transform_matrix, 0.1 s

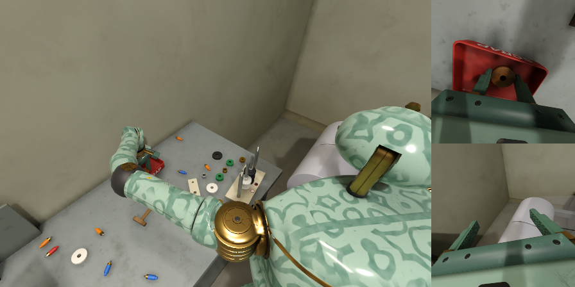R 520 -342 1008, 92 -20 -34, -21 -98 2, 110. L 540 559 817, 0 1 -100, -82 58 1, 49. Base. Camera -115 312 1594, 72 -8 -69, -11 -99 1
right matrix: 0.340 -0.207 0.918 0.520 -0.048 -0.978 -0.203 -0.342 0.939 0.025 -0.342 1.008; gripper: 0.110
left matrix: -0.575 -0.818 -0.003 0.540 -0.818 0.575 0.005 0.559 -0.003 0.006 -1.000 0.817; gripper: 0.049
base: 0.000 0.000 0.000

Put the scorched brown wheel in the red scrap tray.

right matrix: 0.338 -0.207 0.918 0.520 -0.047 -0.978 -0.203 -0.342 0.940 0.026 -0.340 1.007
left matrix: -0.575 -0.818 -0.004 0.540 -0.818 0.575 0.005 0.559 -0.002 0.006 -1.000 0.817; gripper: 0.063
